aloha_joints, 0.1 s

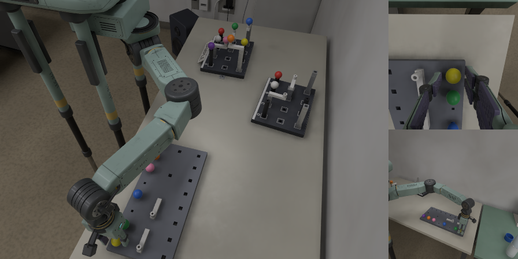R joints 42 100 93 69 80 91 -21, 368 -612 51, 0 0 -100, -100 0 0, 44. Torso joints 612. Base. Camera 667 -814 876, -19 60 -78, 96 28 -1
[0.735, 1.737, 1.625, 1.213, 1.401, 1.581, -0.371, 0.37, 0.612, 0.000, 0.000, 0.000]

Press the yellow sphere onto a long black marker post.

[0.735, 1.725, 1.633, 1.214, 1.409, 1.567, -0.373, 0.37, 0.612, 0.000, 0.000, 0.000]
